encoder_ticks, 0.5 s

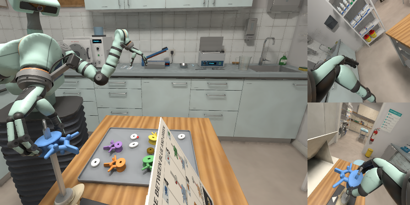R joints -47 82 63 112 98 -128 168, 267 -668 1110, 36 -20 -91, -49 -87 0, 45, tips 14 8 105, 18 65 105, 4 65 105. L joints 65 -15 25 108 42 -159 54, 535 166 1109, 0 0 -100, -100 0 0, 81, tips 13 10 103, 18 -89 104, 3 -90 105. Torso joints 270. Base. Camera 417 -988 1305, 17 91 -37, 98 -19 -1
1511,2983,2764,3318,3158,595,3960,45,14,8,105,18,65,105,4,65,105,2789,1878,2337,3274,2524,234,2660,81,13,10,103,18,-89,104,3,-90,105,270,0,0,2048

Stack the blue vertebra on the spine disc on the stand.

1515,2977,2736,3323,3132,620,3957,30,14,24,103,17,56,104,3,60,104,2788,1878,2337,3274,2524,234,2660,81,13,10,103,18,-89,104,3,-90,105,270,0,0,2048
